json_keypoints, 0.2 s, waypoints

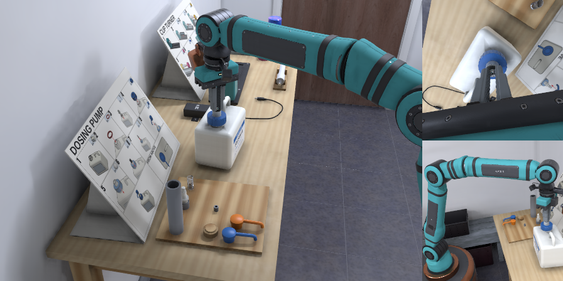R 791 -194 193, 0 0 -100, 53 85 0, 11. Camera 297 756 815, 39 -72 -57, -88 -47 -1
{"arm": {"points": [791.5, -193.9, 313.5, 783.3, -207.1, 193.5, 799.6, -180.6, 193.5]}}

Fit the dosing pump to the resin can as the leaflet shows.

{"arm": {"points": [791.0, -193.5, 313.8, 780.3, -212.4, 193.7, 803.5, -174.9, 193.8]}}
